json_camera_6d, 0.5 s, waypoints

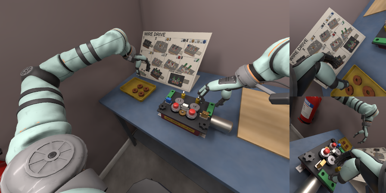R 241 21 357, 13 70 70, -83 -31 47, 33, tips 13 17 105, 20 62 106, 6 62 105. L -7 -133 522, 13 70 70, -72 56 -42, 48, tips 13 -9 105, 20 -70 105, 5 -70 106. Base. Camera 415, -13 -70 -70
{"right": {"position": [0.241, 0.021, 0.357], "rotation": [-0.546, 0.641, -0.539, -0.827, -0.312, 0.467], "gripper": 0.033, "thumb": [0.013, 0.017, 0.105], "index": [0.020, 0.062, 0.106], "middle": [0.006, 0.062, 0.105]}, "left": {"position": [-0.007, -0.133, 0.522], "rotation": [0.683, 0.451, -0.574, -0.718, 0.556, -0.419], "gripper": 0.048, "thumb": [0.013, -0.009, 0.105], "index": [0.020, -0.070, 0.105], "middle": [0.005, -0.070, 0.106]}, "base": [0.000, 0.000, 0.000]}

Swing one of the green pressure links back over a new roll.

{"right": {"position": [0.261, 0.023, 0.367], "rotation": [-0.584, 0.625, -0.517, -0.801, -0.341, 0.492], "gripper": 0.033, "thumb": [0.013, 0.016, 0.105], "index": [0.020, 0.062, 0.106], "middle": [0.006, 0.062, 0.105]}, "left": {"position": [-0.008, -0.133, 0.522], "rotation": [0.683, 0.451, -0.574, -0.718, 0.556, -0.419], "gripper": 0.049, "thumb": [0.013, -0.009, 0.105], "index": [0.020, -0.070, 0.105], "middle": [0.005, -0.070, 0.105]}, "base": [0.000, 0.000, 0.000]}
